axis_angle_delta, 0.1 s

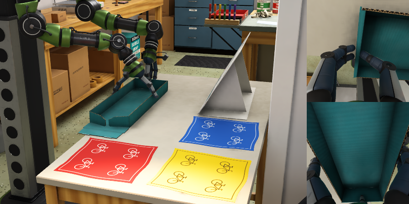R 471 -35 34, 0 0 -100, -100 0 0, 126, tips 0 -95 132, 12 93 135, -12 91 135. L 472 165 46, 0 0 -100, 0 -100 0, 10, tips 0 12 140, 12 -15 145, -12 -15 145. Base. Camera 1119 -1645 621, -31 89 -34, 95 33 -1

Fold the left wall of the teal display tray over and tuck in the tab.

right position: -0.1 0.0 -0.1; rotation: 0.07 0.99 -0.08 0.2; thumb: 0.0 0.5 0.4; index: 0.0 -0.2 0.1; middle: 0.0 -0.3 0.2
left position: 0.0 0.0 0.7; gripper: 0.9; thumb: 0.0 -0.1 -0.1; index: 0.0 0.0 0.0; middle: 0.0 0.0 0.0
base: 0.0 0.0 0.0
